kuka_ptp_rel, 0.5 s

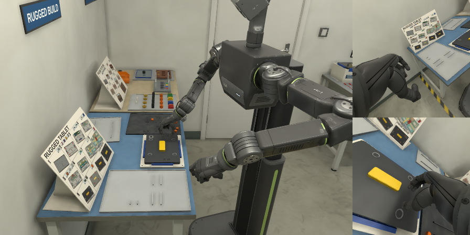R joints -21 58 -31 124 -9 -63 89, 319 -296 67, 2 2 -100, 91 -41 1, 37, tips 12 15 105, 20 64 105, 5 65 105, -9 33 55, -18 32 50. L joints 70 98 -84 112 -63 45 160, 401 374 307, -13 -28 -95, -91 42 0, 26, tips 13 -13 90, 13 -66 92, 6 -36 62, -8 -34 55, -18 -32 50. Torso joints 872. Base. Camera 729 1010 875, -30 -84 -46, -95 32 3

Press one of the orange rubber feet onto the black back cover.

R: PTP_REL {A1 -23.89, A2 9.31, A3 13.33, A4 -2.43, A5 -7.71, A6 3.34, A7 26.73}
R: GRIP(10.3)
R: SET_thumb({thumb_x 2.4, thumb_y 18.0, thumb_z -6.1})
R: SET_index({index_x -1.2, index_y -9.4, index_z -2.3})
R: SET_middle({middle_x 0.0, middle_y -8.3, middle_z -3.0})
R: SET_ring({ring_x 0.1, ring_y 0.4, ring_z -2.5})
R: SET_little({little_x -0.6, little_y 0.8, little_z -1.4})
L: PTP_REL {A1 0.03, A2 -0.01, A3 0.05, A4 -0.01, A5 0.00, A6 0.07, A7 0.04}
L: GRIP(25.3)
